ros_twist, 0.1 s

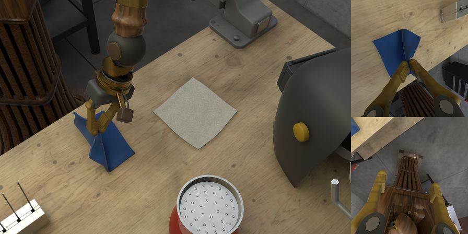R 296 48 1160, 0 0 -100, 0 -100 0, 100. L 416 380 969, 28 -32 -90, 58 -69 43, 3. Camera 869 545 1711, -55 0 -83, -6 100 4

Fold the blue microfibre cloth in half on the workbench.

right_twist: {linear: {x: 0.000, y: 0.000, z: 0.000}, angular: {x: 0.00, y: 0.00, z: 0.00}}
right_gripper: {position: 0.100}
left_twist: {linear: {x: -0.069, y: 0.070, z: -0.077}, angular: {x: -0.41, y: -0.35, z: 0.06}}
left_gripper: {position: 0.001}
